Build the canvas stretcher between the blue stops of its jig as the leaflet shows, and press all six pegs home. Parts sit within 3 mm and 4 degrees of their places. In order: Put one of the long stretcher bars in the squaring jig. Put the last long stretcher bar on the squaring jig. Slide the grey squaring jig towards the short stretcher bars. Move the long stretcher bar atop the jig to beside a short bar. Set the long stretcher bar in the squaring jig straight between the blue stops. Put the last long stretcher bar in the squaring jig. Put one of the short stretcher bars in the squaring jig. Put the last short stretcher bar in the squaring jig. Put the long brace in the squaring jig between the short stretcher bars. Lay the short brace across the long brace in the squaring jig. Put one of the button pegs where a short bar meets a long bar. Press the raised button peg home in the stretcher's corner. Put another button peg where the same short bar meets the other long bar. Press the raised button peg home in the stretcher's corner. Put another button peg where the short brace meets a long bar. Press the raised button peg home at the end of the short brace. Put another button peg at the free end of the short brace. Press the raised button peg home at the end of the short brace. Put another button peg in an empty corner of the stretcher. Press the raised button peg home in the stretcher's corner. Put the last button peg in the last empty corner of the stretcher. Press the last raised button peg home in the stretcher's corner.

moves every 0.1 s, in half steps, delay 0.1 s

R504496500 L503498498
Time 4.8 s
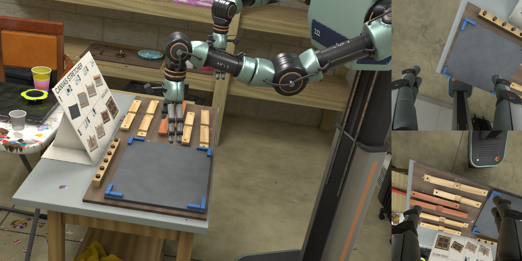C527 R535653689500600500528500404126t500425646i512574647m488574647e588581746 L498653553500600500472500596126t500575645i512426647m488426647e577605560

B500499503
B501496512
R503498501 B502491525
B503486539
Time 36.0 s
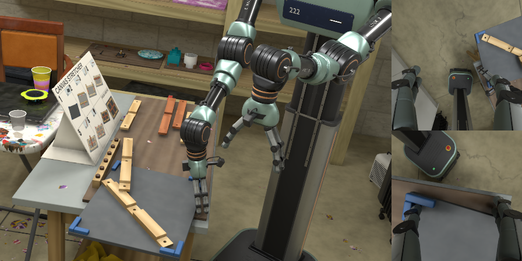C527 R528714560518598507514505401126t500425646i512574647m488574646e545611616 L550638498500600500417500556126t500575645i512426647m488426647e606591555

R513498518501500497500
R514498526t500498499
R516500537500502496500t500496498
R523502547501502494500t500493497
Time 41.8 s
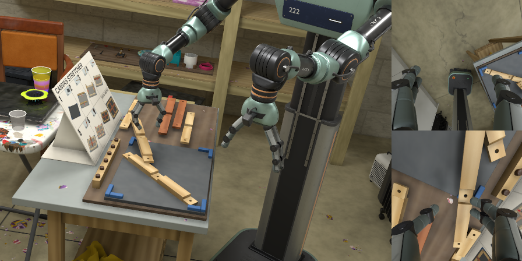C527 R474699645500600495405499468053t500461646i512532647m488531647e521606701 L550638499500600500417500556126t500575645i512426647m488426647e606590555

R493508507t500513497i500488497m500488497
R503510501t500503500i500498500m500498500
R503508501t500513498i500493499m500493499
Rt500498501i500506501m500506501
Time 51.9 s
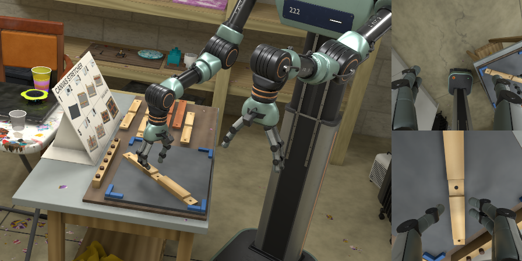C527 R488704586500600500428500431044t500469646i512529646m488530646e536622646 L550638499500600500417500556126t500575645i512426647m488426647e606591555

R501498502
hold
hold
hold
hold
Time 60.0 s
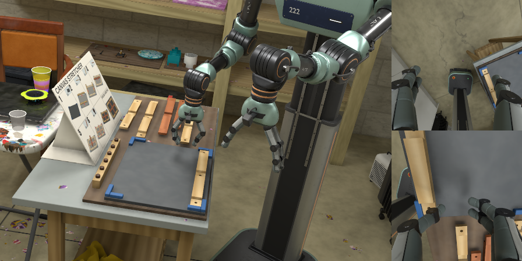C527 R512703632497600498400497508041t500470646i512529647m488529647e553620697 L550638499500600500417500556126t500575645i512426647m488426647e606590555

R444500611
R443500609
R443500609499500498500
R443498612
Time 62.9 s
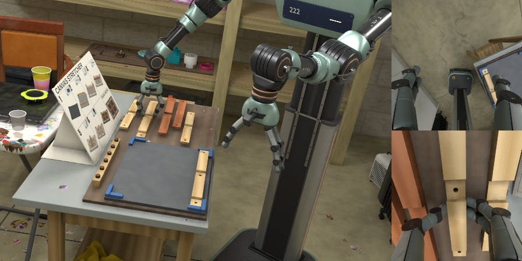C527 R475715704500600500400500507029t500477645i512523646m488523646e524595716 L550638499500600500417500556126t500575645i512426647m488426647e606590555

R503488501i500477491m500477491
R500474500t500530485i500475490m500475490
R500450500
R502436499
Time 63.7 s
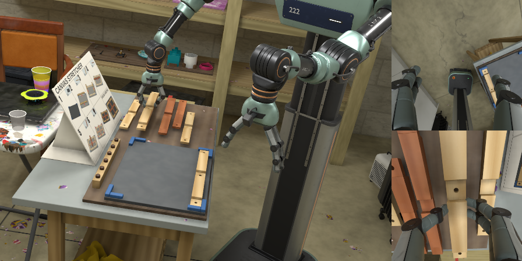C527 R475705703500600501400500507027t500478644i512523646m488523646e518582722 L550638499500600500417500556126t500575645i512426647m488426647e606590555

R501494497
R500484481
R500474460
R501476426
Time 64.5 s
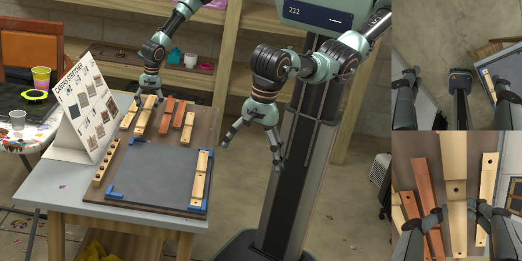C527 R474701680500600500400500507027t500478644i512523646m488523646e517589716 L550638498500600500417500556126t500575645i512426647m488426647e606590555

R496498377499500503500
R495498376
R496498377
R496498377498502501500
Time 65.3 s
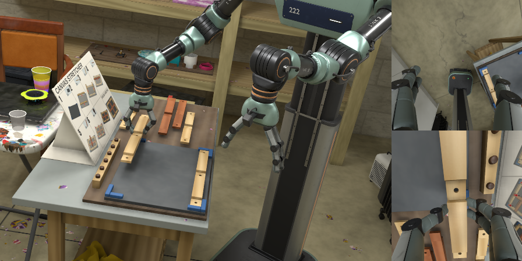C527 R470701628499600500400499508027t500478644i512523646m488523646e524617679 L550638498500600500417500556126t500575645i512426647m488426647e606590555

R498498381
R499506401498500501500
R500516429
R500518467
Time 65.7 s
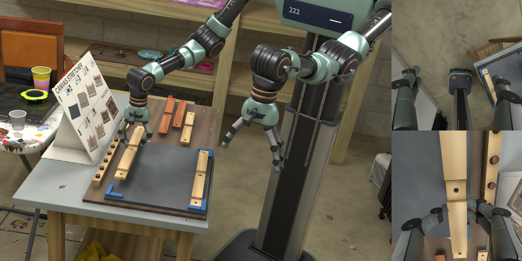C527 R469702606499600499400499508027t500478644i512523646m488523646e524619658 L550638498500600500417500556126t500575645i512426647m488426647e606591555

R501514490
R502510503
R502508503
hold
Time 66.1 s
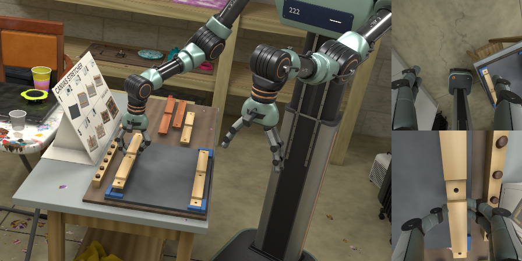C527 R469706603499600499400499508027t500478644i512523646m488523646e524618655 L550638499500600500417500556126t500575645i512426647m488426647e606591555

hold
hold
hold
hold
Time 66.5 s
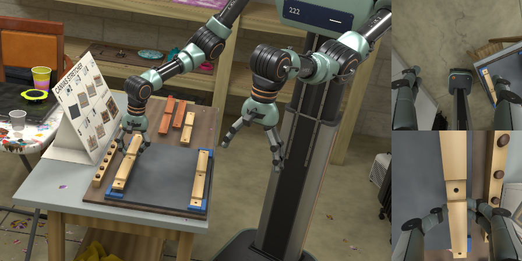C527 R469706603498600499400499508027t500478644i512523646m488523646e524618655 L550638498500600500417500556126t500575645i512426647m488426647e606590555

R502502503
R501506502
R502508499
R502508499
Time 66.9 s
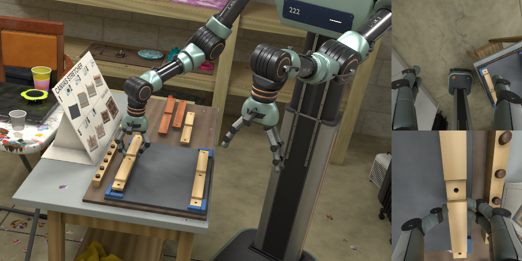C527 R469708603499600499400499508027t500478644i512523646m488523646e523618654 L550638499500600500417500556126t500575645i512426647m488426647e606591555

R503510501
R503508501
R504508502
R502508503
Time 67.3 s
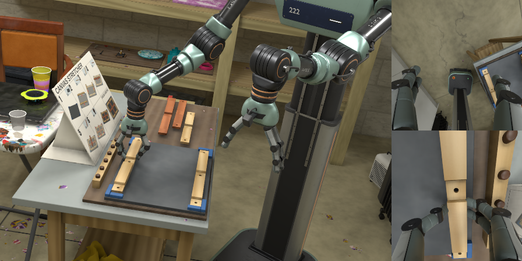C527 R469711603499600499400499508027t500478644i512523646m488523646e523618652 L550638498500600500417500556126t500575645i512426647m488426647e606591555

R501508502
R503508501
R504508500
R503506501t500529486i500474490
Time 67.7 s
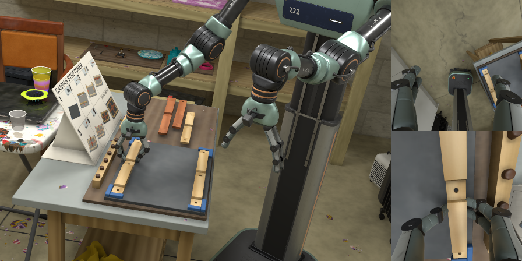C527 R469712603498600499400498508027t500478644i512523646m488523646e523617651 L550638499500600500417500556126t500575645i512426647m488426647e606590555

R503506501
R502498499
R503498501
hold
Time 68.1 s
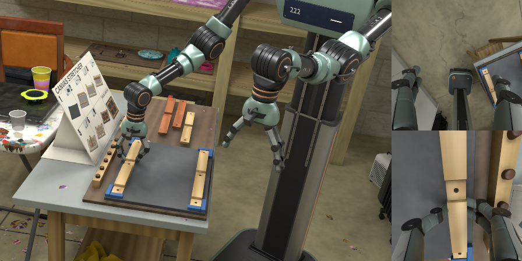C527 R469712603498600499400499508027t500478644i512523646m488523646e523617651 L550638499500600500417500556126t500575645i512426647m488426647e606590555

hold
hold
hold
Rt500525489i500478492m500478492
R503500501t500511496i500490497m500491497
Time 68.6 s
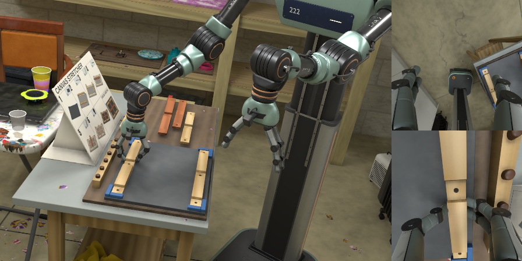C527 R469712603498600499400498508028t500478644i512523646m488523646e523617651 L550638499500600500417500556126t500575645i512426647m488426647e606590555

Rt500499500i500501500m500501500
R503498501t500498500i500502500m500502500
R504490500t500498500i500503500m500503500
R504478500t500497500i500503500m500503500
R503462501i500503500m500503500
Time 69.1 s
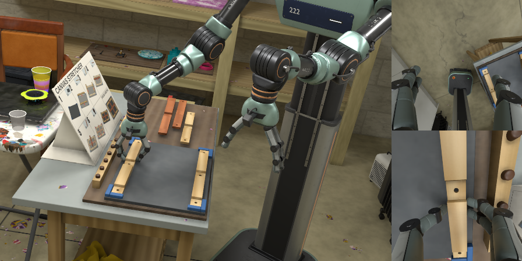C527 R469711603498600499400499508034t500475645i512526646m488526646e523618652 L550638498500600500417500556126t500575645i512426647m488426647e606590555

R503450508t500497500m500502500
R498456534501502502500
R492470566t500498500i500501500
R488486593
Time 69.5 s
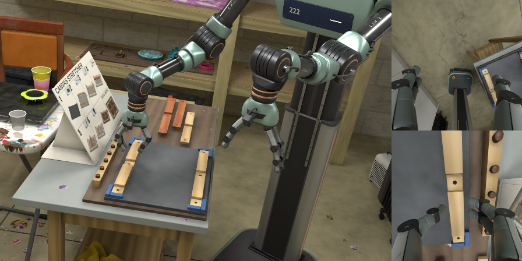C527 R468703609497600499400497509039t500472645i512528646m488528646e524619663 L550638498500600500417500556126t500575645i512426647m488426647e606591555

R484492609t500498501m500501501
R483496619
R484496617499500498500
R484498621
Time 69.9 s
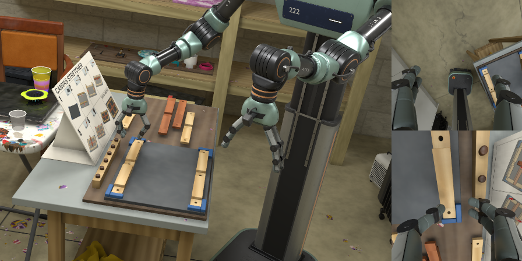C527 R464702633498600499400498509042t500470646i512529646m488529647e520614683 L550638499500600500417500556126t500575645i512426647m488426647e606590555

R486498617502500499500
R486498620502500499500
R485498618
R484498617
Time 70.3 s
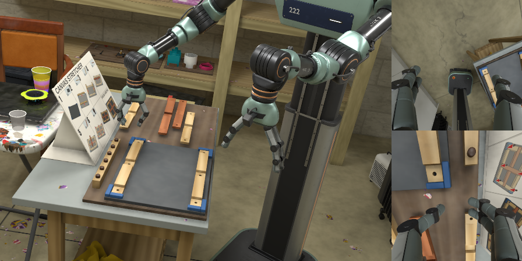C527 R461702657499600499400499509042t500470646i512529646m488529647e517604699 L550638499500600500417500556126t500575645i512426647m488426647e606590555

R485498618
R485498616
R486500613
R489506595502500499500
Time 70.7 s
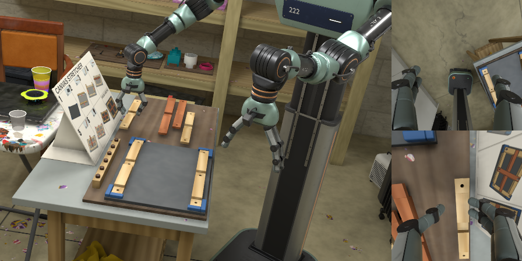C527 R457703681499600499400499509042t500470646i512529646m488529647e514594708 L550638499500600500417500556126t500575645i512426647m488426647e606590555

R493512568
R498516534
R501514513
R503510501
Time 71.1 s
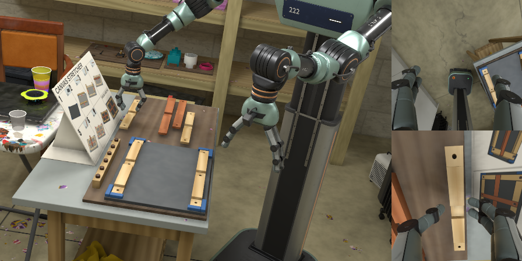C527 R456706690500600500400500509042t500470646i512529646m488529647e514596707 L550638499500600500417500556126t500575645i512426647m488426647e606590555

R504508500
hold
hold
hold
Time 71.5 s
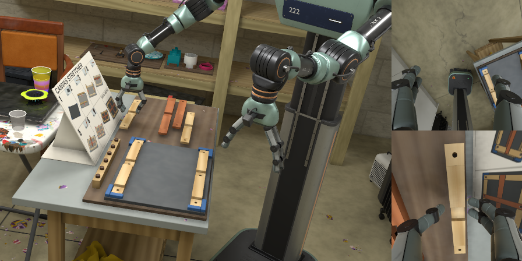C527 R456707690500600500400500509042t500470646i512529646m488529647e515597706 L550638499500600500417500556126t500575645i512426647m488426647e606590555

hold
hold
R502496499
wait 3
R503510501
R503524501
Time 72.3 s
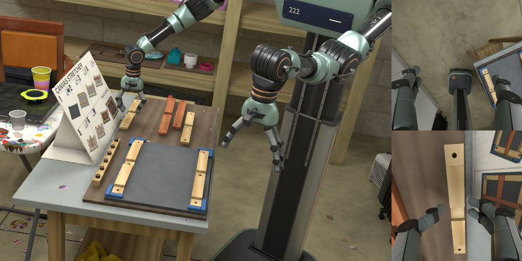C527 R456708690499600500400499509042t500470646i512529646m488529647e515598705 L550638499500600500417500556126t500575645i512426647m488426647e606590555

R503532498
R503530498t500504500i500496500m500495500
R504520500t500512500i500489500m500487500
R504512502t500512500i500489500
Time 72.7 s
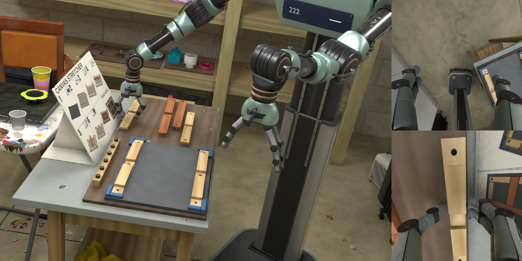C527 R456714690500600500400500509034t500474646i512525646m488525647e515603699 L550638498500600500417500556126t500575645i512426647m488426647e606590555

R503504501t500503499i500499500m500498499
Rt500514494i500492497m500490496
Rt500525487i500482492m500481491
R503496501t500530485i500477491m500476490
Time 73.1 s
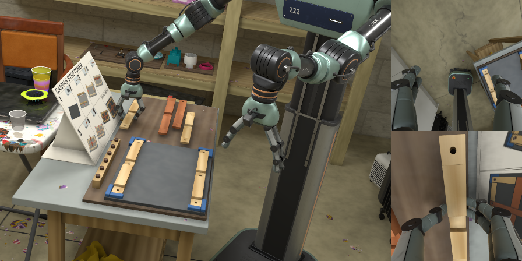C527 R456715690500600500400500509028t500477645i512523646m488523647e515604698 L550638499500600500417500556126t500575645i512426647m488426647e606590555

R501486502t500528486
R501474502t500530486i500475491m500474490
R502450503
R503434501
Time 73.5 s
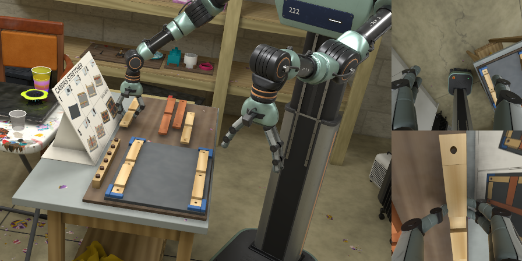C527 R456711690499600500400499509027t500478644i512523646m488523646e515600703 L550638499500600500417500556126t500575645i512426647m488426647e606590555

R504450500
R504480500
hold
hold
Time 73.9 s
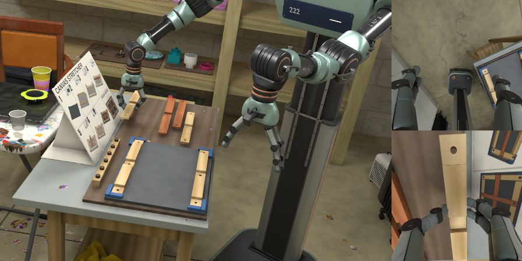C527 R456705690499600500400499509027t500478644i512523646m488523646e514594708 L550638499500600500417500556126t500575645i512426647m488426647e606590555

R503484501
R504472502
R504476502
hold
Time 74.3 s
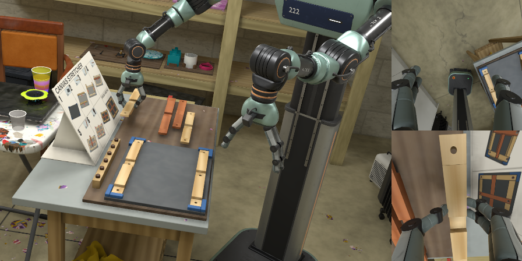C527 R456701690499600500400499509027t500478644i512523646m488523646e513591711 L550638499500600500417500556126t500575645i512426647m488426647e606590555

hold
hold
B501501499
B505507495
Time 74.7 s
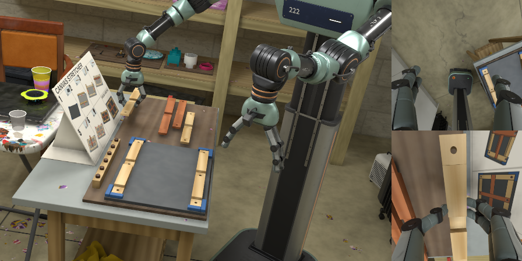C527 R456701690500600500400500509027t500478644i512523646m488523646e513591711 L550638499500600500417500556126t500575645i512426647m488426647e606590555

B514518486
B524530476
B532539468
B536545464
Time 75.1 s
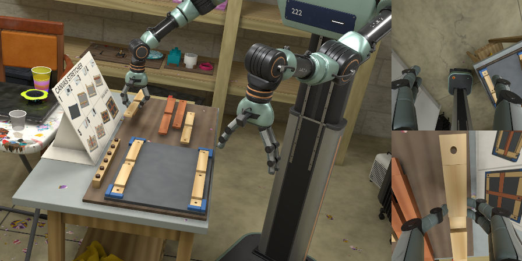C527 R463702688500600500401500515027t500478644i512523646m488523646e521590704 L545637491500600499420501561126t500575645i512426647m488426647e605590542

B537546463
Ri500475489 B534542465
B527533471
B519523480
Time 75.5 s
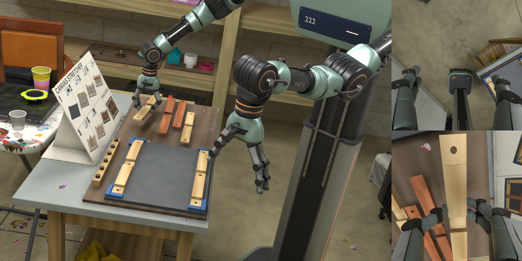C527 R475700679499600501403499525027t500478644i512522646m488523646e534591692 L537639475500600500427500568126t500575645i512426647m488426647e601590523

R500502512 B509511490
hold
hold
hold
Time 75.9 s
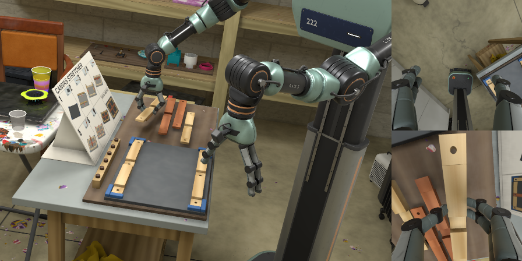C527 R476701680500600500404500527027t500478644i512522646m488523646e536590691 L535638475500600500428500569126t500575645i512426647m488426647e600591521

hold
hold
hold
hold
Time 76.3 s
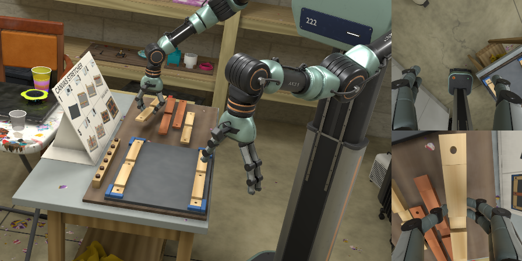C527 R476701680500600500404499527027t500478644i512522646m488523646e536591690 L535638474500600500428500569126t500575645i512426647m488426647e600590520

hold
hold
R508498476500490500500
R514496447500478500500
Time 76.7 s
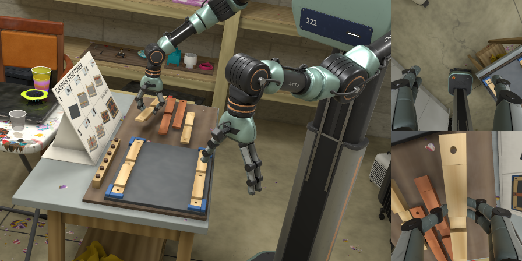C527 R476701679500600500403500524027t500478644i512522646m488523646e536591690 L535638475500600500428500569126t500575645i512426647m488426647e600590520

R521496413501466502500
R525498394501460502500
R527498381500454500500
R528496376500452500500
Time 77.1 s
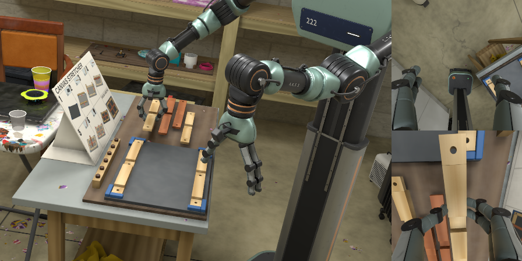C527 R481701658499600500400499497027t500478644i512522646m488523646e539597687 L535638475500600500428500569126t500575645i512426647m488426647e600590520

R528496376500452500500
R528498379498452501500
R529498373498450501500 L504498500
R529496373498450501500
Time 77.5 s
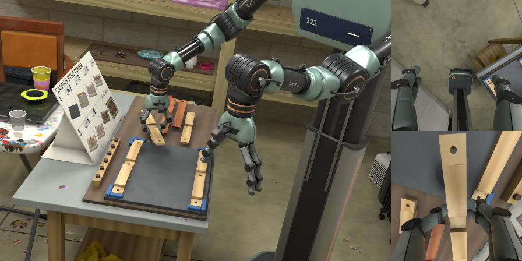C527 R486702632499600499407499462027t500478644i512522646m488523646e544609676 L535638475500600500428500569126t500575645i512426647m488426647e600590520

R528494376500452500500
R528496376500452500500
R529496378501452502500
R531498377499452503500
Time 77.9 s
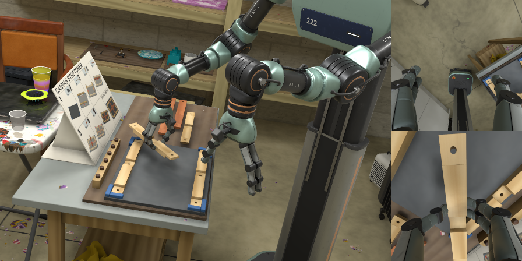C527 R491701606499600499426498432027t500478644i512522646m488523646e550621657 L535638475500600500428500569126t500575645i512426647m488426647e600590520

R532498378498452501500
R532496378500452500500
R531496372500452500500
R528498376498452501500
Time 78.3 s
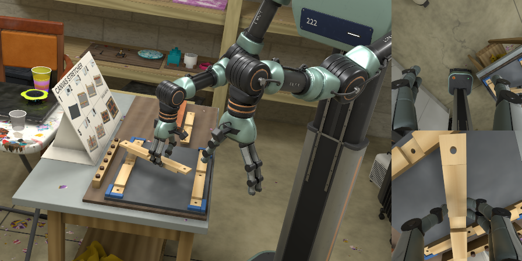C527 R497701580499600498454498411027t500478644i512522646m488523646e555625634 L535638475500600500428500569126t500575645i512426647m488426647e600590520

R528498379498452501500
R527498386501454502500
R524506402498462501500
R517516430498472501500
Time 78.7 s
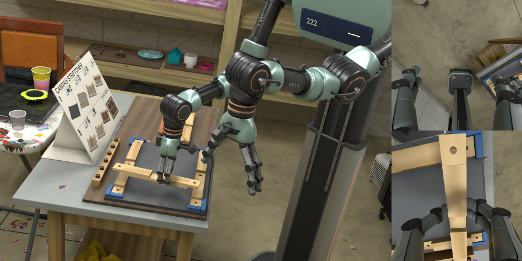C527 R502702557499600498484498401027t500478644i512522646m488523646e556623614 L535638474500600500428500569126t500575645i512426647m488426647e600591520

R510520463
R504516491500496500500
R502510503
R500506504
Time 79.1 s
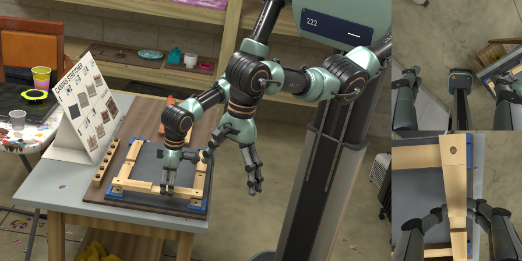C527 R503706552500600498491498400027t500478644i512522646m488523646e554621609 L535638474500600500428500569126t500575645i512426647m488426647e600591521

R501502502498500501500
Rt500529487i500474490
hold
hold
hold
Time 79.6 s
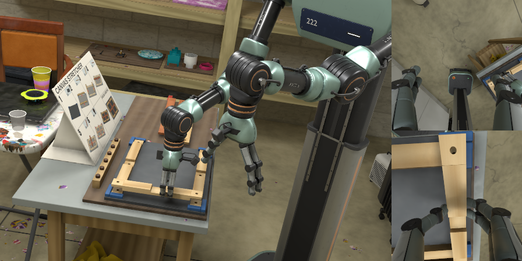C527 R503707552500600497491497400027t500478645i512522646m488522646e554621609 L535638475500600500428500569126t500575645i512426647m488426647e600591520

hold
hold
R501498502
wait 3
R503500501501500502500
R506504498502500503500
R508506497
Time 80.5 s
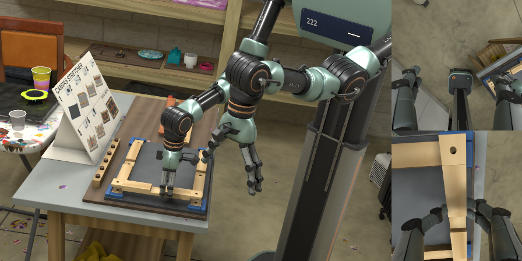C527 R503707552499600498491498400027t500478645i512522646m488522646e554621608 L535638475500600500428500569126t500575645i512426647m488426647e600591520

R504508500
R503508501
R501510502
R500508500
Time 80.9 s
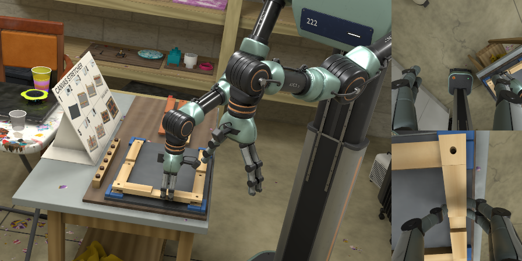C527 R503709552498600498491498400027t500478645i512522646m488522646e554620607 L535638474500600500428500569126t500575645i512426647m488426647e600591520

R501510502
R501508502
R504510502
R503508501
